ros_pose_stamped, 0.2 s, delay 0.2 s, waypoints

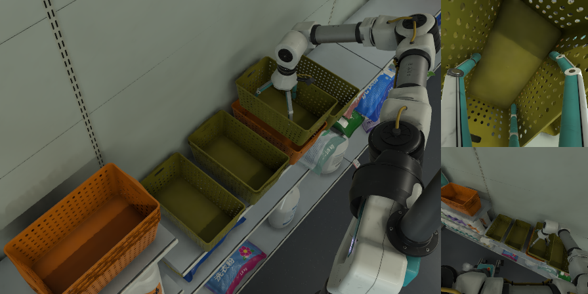R 351 -602 164, 0 1 -100, 33 94 1, 174, tips 0 -92 201, 83 45 200, -83 45 200. Base. Camera 162 447 1443, 20 -53 -82, -92 -39 2
pose: {position: {x: 0.3507, y: -0.6020, z: 0.1644}, orientation: {x: 0.166, y: 0.986, z: 0.003, w: 0.000}}
gripper: {position: 0.1741}
thumb: {thumb_x: 0.0000, thumb_y: -0.0917, thumb_z: 0.2011}
index: {index_x: 0.0828, index_y: 0.0454, index_z: 0.2001}
middle: {middle_x: -0.0827, middle_y: 0.0452, middle_z: 0.2003}
base: {forward: 0.0000, left: 0.0000, turn_left: 0.000}

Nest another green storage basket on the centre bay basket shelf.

pose: {position: {x: 0.3615, y: -0.5639, z: 0.2023}, orientation: {x: 0.166, y: 0.986, z: 0.001, w: 0.000}}
gripper: {position: 0.1749}
thumb: {thumb_x: 0.0000, thumb_y: -0.1161, thumb_z: 0.1909}
index: {index_x: 0.0882, index_y: 0.0580, index_z: 0.1962}
middle: {middle_x: -0.0892, middle_y: 0.0607, middle_z: 0.1950}
base: {forward: -0.0001, left: 0.0003, turn_left: 0.000}
